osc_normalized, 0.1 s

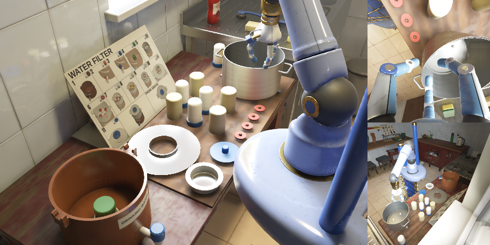R 427 -350 189, 5 -5 -100, 77 -64 7, 43, tips 0 -31 147, 25 15 147, -25 15 147. Base. Camera -144 671 805, 54 -57 -62, -73 -68 -1

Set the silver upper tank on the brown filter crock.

[0.001, 0.000, -0.051, 0.000, 0.000, 0.000, 0.39, 0.000, 0.000, 0.000, 0.000, 0.000, 0.000, 0.000, 0.000, 0.000, 0.000, 0.000, 0.000]
